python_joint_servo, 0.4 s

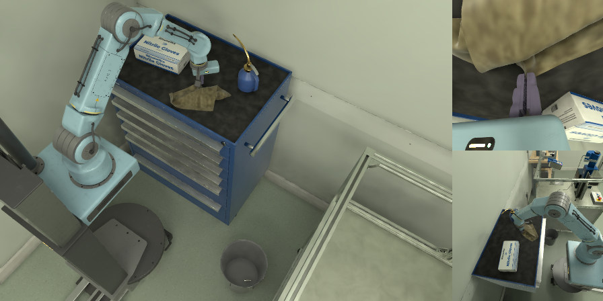R joints 1 41 -16 97 1 52 -83, 588 -108 992, 0 0 -100, -71 70 0, 2. Torso joints 593. Base. Camera -229 -741 2095, 46 27 -85, 55 -84 2
arm.servo_j([0.016, 0.708, -0.277, 1.693, 0.017, 0.904, -1.442])
arm.gripper.move(0.002)
torso.move(0.593)
base.move(0.000, 0.000, 0.000)

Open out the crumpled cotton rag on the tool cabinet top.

arm.servo_j([-0.010, 0.774, -0.218, 1.564, -0.054, 0.964, -1.552])
arm.gripper.move(0.000)
